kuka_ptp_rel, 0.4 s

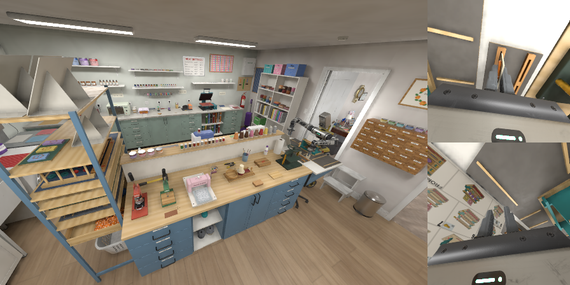R joints 117 27 -108 69 -60 80 -32, 557 -127 175, 13 23 -96, -94 34 -4, 24. L joints 109 37 -117 53 -70 84 -69, 584 351 84, 5 1 -100, 98 17 5, 7. Torso joints 356. Base. Camera 2382 1673 1199, -23 -84 -49, -97 24 5

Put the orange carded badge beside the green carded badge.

R: PTP_REL {A1 0.04, A2 0.07, A3 0.00, A4 0.09, A5 0.00, A6 -0.01, A7 0.02}
L: PTP_REL {A1 1.45, A2 0.48, A3 -0.87, A4 2.60, A5 0.49, A6 -0.16, A7 0.95}
L: GRIP(0.0)
